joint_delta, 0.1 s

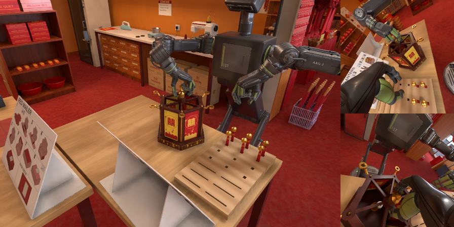R joints 96 16 -88 61 130 -104 -98, 472 -52 208, 0 0 -100, -87 50 0, 45, tips 15 17 124, 24 77 126, 6 77 125, -10 40 66, -21 39 59. L joints 108 71 -92 119 110 -65 -13, 399 218 237, 0 1 -100, -49 87 1, 24, tips 15 -27 124, 24 -67 125, 6 -66 126, -10 -40 66, -22 -39 60. Torso joints 408. Base. Camera 1169 531 626, -63 -59 -50, -68 73 0

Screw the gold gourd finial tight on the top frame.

R501499499500498501502498t500502500i500498500m500498500r500500500l500500500 L500500500499500500499501t500500499i500500500r500500499l500500500 B500500500
